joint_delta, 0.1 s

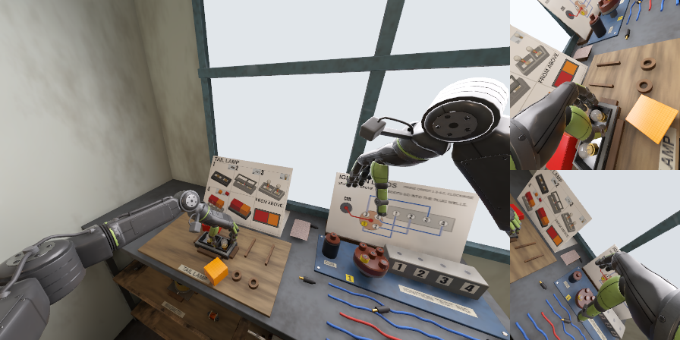R joints 88 49 -39 109 72 -115 45, 455 -263 344, 0 0 -100, 100 0 0, 96, tips 15 -12 123, 21 106 124, 4 106 125, -13 107 122, -28 104 102. L joints 81 32 -86 68 106 -57 -41, 587 108 58, 0 0 -100, -34 94 0, 44, tips 15 -17 124, 21 -76 125, 4 -76 125, -13 -77 121, -28 -78 109. Torso joints 356. Base. Camera 116 -2 559, 91 -1 -41, -1 -100 0

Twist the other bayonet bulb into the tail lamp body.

R501499500499500499499500 L512521476554442552633499t501500500i500500500m500500500r500501500l500500500 B500500500
